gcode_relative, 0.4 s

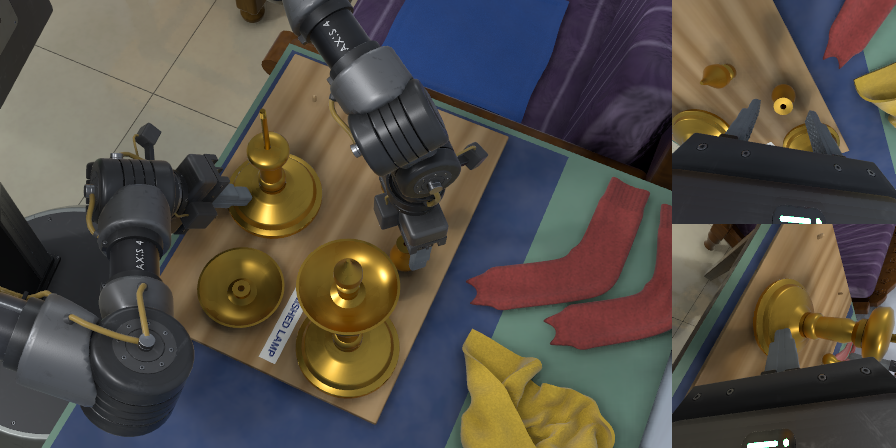R 400 72 829, 51 51 -69, 50 48 72, 0. L 638 57 869, -1 0 -100, 57 -82 0, 64. Camera 710 -479 1983, -13 42 -90, 96 28 -1

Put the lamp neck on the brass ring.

T2 G91 G1 X1.5 Y1.2 Z-30.6 A0.0 B0.0 C0.0 S57.9
